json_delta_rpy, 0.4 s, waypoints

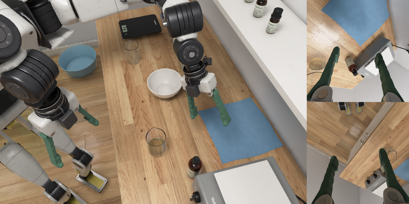R 433 18 275, 0 0 -100, 0 100 0, 124. L 686 334 158, 43 -12 -90, 90 -5 44, 108. Camera 792 -105 828, -36 48 -80, 85 53 -6

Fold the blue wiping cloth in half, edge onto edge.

{"right": {"position": {"x": 0.2, "y": -0.4, "z": -0.6}, "rotation": {"roll": 0.1, "pitch": 0.1, "yaw": 0.0}}, "left": {"position": {"x": 14.1, "y": 23.8, "z": -47.0}, "rotation": {"roll": 18.8, "pitch": 9.7, "yaw": -15.9}, "grip": 0.44}}
